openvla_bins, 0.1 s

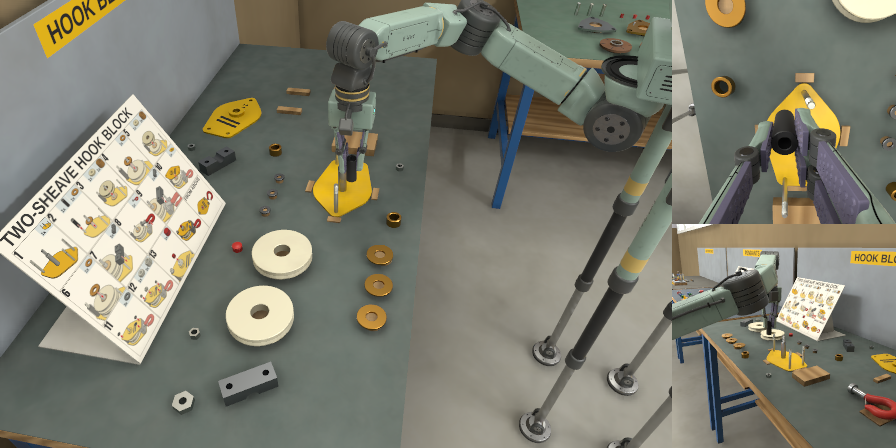R 33 -130 1050, 2 73 68, -98 -11 14, 19. Base. Camera 1603, 0 -73 -68

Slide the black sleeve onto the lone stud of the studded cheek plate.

123 130 128 128 128 128 18 128 128 128
